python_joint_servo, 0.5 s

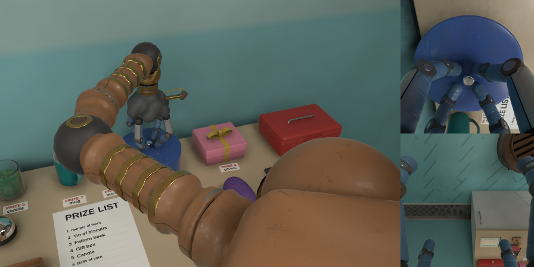R joints -43 108 76 114 68 95 16, 573 -365 1269, 0 0 -100, 0 100 0, 195, tips 0 -110 179, 109 0 179, 0 109 179, -109 0 179. L joints 77 83 -90 69 83 -87 82, 629 767 990, 0 0 -100, 0 -100 0, 34, tips 0 27 179, 27 0 179, 0 -27 179, -27 0 179. Torso joints 379. Camera -220 274 1756, 75 29 -60, 39 -92 4
right.servo_j([-0.742, 1.885, 1.334, 1.984, 1.190, 1.652, 0.276])
right.gripper.move(0.195)
right.move_thumb(0.000, -0.110, 0.179)
right.move_index(0.109, 0.000, 0.179)
right.move_middle(0.000, 0.109, 0.179)
right.move_ring(-0.109, 0.000, 0.179)
left.servo_j([1.343, 1.446, -1.570, 1.198, 1.451, -1.519, 1.430])
left.gripper.move(0.034)
left.move_thumb(0.000, 0.027, 0.179)
left.move_index(0.027, 0.000, 0.179)
left.move_middle(0.000, -0.027, 0.179)
left.move_ring(-0.027, 0.000, 0.179)
torso.move(0.379)

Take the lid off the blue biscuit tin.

right.servo_j([-0.743, 1.884, 1.334, 1.981, 1.190, 1.652, 0.280])
left.servo_j([1.340, 1.439, -1.572, 1.193, 1.445, -1.513, 1.428])
left.gripper.move(0.016)
left.move_thumb(0.000, 0.019, 0.179)
left.move_index(0.016, 0.000, 0.178)
left.move_middle(0.000, -0.016, 0.178)
left.move_ring(-0.017, 0.000, 0.178)
